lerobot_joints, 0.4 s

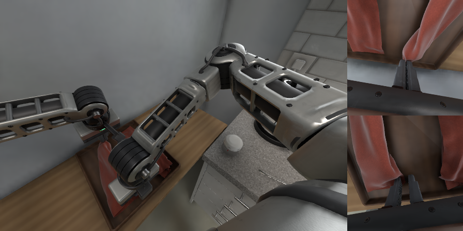R joints 89 10 -111 123 -110 69 -86, 265 23 19, 8 11 -99, 40 -92 -7, 15. L joints 84 26 -97 102 -115 91 -80, 465 104 61, 27 21 -94, -39 92 9, 2. Torso joints 483. Base. Head -22 45. Camera 115 -31 449, 66 -27 -71, -37 -93 0
{"right_j1.pos": 89.0, "right_j2.pos": 10.2, "right_j3.pos": -111.1, "right_j4.pos": 123.2, "right_j5.pos": -110.5, "right_j6.pos": 69.3, "right_j7.pos": -85.6, "right_grip.pos": 14, "left_j1.pos": 84.4, "left_j2.pos": 25.8, "left_j3.pos": -96.6, "left_j4.pos": 102.0, "left_j5.pos": -115.2, "left_j6.pos": 90.9, "left_j7.pos": -79.6, "left_grip.pos": 2, "t1.pos": 483.3, "forward.pos": 0.0, "left.pos": 0.0, "turn_left.pos": 0.0, "pan.pos": -22.0, "tilt.pos": 45.0}

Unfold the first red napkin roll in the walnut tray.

{"right_j1.pos": 88.8, "right_j2.pos": 10.8, "right_j3.pos": -111.6, "right_j4.pos": 123.4, "right_j5.pos": -111.1, "right_j6.pos": 68.8, "right_j7.pos": -85.9, "right_grip.pos": 7, "left_j1.pos": 84.5, "left_j2.pos": 25.8, "left_j3.pos": -96.6, "left_j4.pos": 102.0, "left_j5.pos": -115.1, "left_j6.pos": 90.9, "left_j7.pos": -79.6, "left_grip.pos": 2, "t1.pos": 483.1, "forward.pos": 0.1, "left.pos": 0.0, "turn_left.pos": 0.0, "pan.pos": -22.0, "tilt.pos": 45.0}
